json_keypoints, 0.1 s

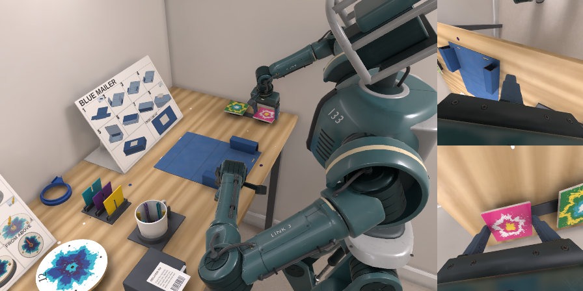R 313 -573 35, -8 -25 -97, 95 -30 0, 87. L 366 -22 75, 13 -47 -87, 31 86 -41, 0. Base. Camera 225 749 869, 18 -77 -61, -98 -22 -1
{"right": {"points": [323.2, -544.0, 150.6, 262.3, -557.2, 34.9, 364.6, -589.8, 34.6]}, "left": {"points": [351.0, 34.4, 180.3, 369.2, -13.1, 71.2, 362.9, -30.2, 79.4]}, "base": [0.0, 0.0, 0.000]}

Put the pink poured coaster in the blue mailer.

{"right": {"points": [326.7, -532.4, 185.3, 270.9, -547.7, 69.5, 364.0, -576.4, 69.4]}, "left": {"points": [351.0, 34.3, 180.2, 369.3, -13.3, 71.1, 363.0, -30.4, 79.3]}, "base": [-0.2, 0.0, 0.000]}
